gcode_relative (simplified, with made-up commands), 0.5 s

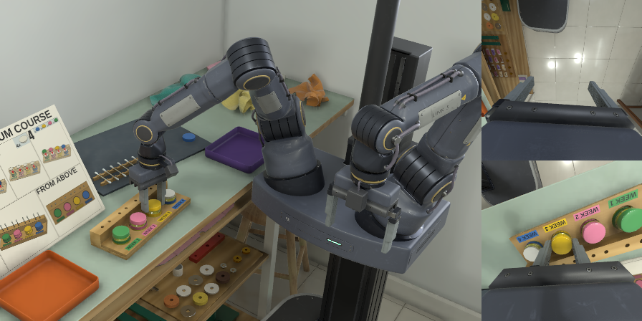R 374 -365 48, 0 0 -100, 99 -13 0, 41. L 396 205 263, 0 0 -100, 0 100 0, 110. Base. Camera 1292 570 977, -69 -50 -52, -61 79 5

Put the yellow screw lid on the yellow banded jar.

T1 G91 G1 X-0.9 Y-0.2 Z1.2 A0.1 B0.0 C-12.5 S30.9
